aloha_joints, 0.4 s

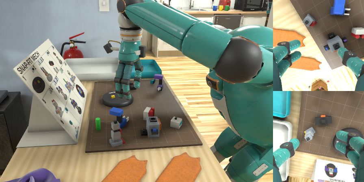R joints 127 68 -71 93 -72 104 125, 518 -192 1032, 0 0 -100, -37 93 0, 66, tips 0 -44 146, 12 40 147, -12 40 147. L joints 121 79 -67 95 -73 106 -69, 511 277 1027, 0 0 -100, -44 -90 0, 67, tips 0 44 146, 12 -40 147, -12 -40 147. Torso joints 377. Base. Camera 512 914 1302, -2 -91 -41, -100 2 1
[2.104, 1.384, -1.164, 1.664, -1.275, 1.852, -1.207, 0.53, 0.000, 0.044, 0.146, 0.012, -0.040, 0.147, -0.012, -0.040, 0.147, 2.209, 1.191, -1.238, 1.626, -1.248, 1.819, 2.181, 0.53, 0.000, -0.044, 0.146, 0.012, 0.040, 0.147, -0.012, 0.040, 0.147, 0.377, 0.000, 0.000, 0.000]

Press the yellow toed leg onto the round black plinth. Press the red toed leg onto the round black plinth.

[2.041, 1.368, -1.165, 1.635, -1.327, 1.803, -1.429, 0.49, 0.000, 0.040, 0.146, 0.012, -0.039, 0.147, -0.012, -0.039, 0.147, 2.146, 1.174, -1.244, 1.584, -1.306, 1.780, 1.980, 0.44, 0.000, -0.040, 0.146, 0.012, 0.039, 0.146, -0.012, 0.039, 0.146, 0.377, 0.000, 0.000, 0.000]
